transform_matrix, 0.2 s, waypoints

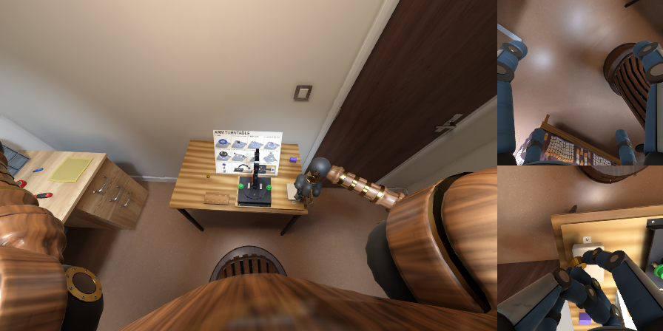R 429 -349 131, 0 0 -100, 87 49 0, 0, tips 0 33 118, 19 0 181, 0 -5 152, -20 1 182. L 0 672 421, 1 -1 -100, 95 -32 1, 195, tips 0 110 179, 110 0 179, 0 -110 179, -110 0 179. Base. Camera 102 -9 987, 54 -7 -84, -13 -99 0
right matrix: -0.489 0.872 0.001 0.429 0.872 0.489 0.000 -0.349 0.000 0.001 -1.000 0.131; gripper: 0.000; thumb: 0.000 0.033 0.118; index: 0.019 0.000 0.181; middle: 0.000 -0.005 0.152; ring: -0.020 0.001 0.182
left matrix: 0.321 0.947 0.006 0.000 0.947 -0.321 -0.005 0.672 -0.003 0.007 -1.000 0.421; gripper: 0.195; thumb: 0.000 0.110 0.179; index: 0.110 0.000 0.179; middle: 0.000 -0.110 0.179; ring: -0.110 0.000 0.179
base: 0.000 0.000 0.000

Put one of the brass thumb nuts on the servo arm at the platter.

right matrix: -0.489 0.872 0.002 0.430 0.872 0.489 0.000 -0.348 -0.001 0.001 -1.000 0.132; thumb: 0.000 0.034 0.121; index: 0.009 0.000 0.177; middle: 0.000 -0.013 0.146; ring: -0.010 0.001 0.177
left matrix: 0.321 0.947 0.005 0.000 0.947 -0.321 -0.006 0.673 -0.004 0.007 -1.000 0.421
base: -0.020 0.040 -0.106
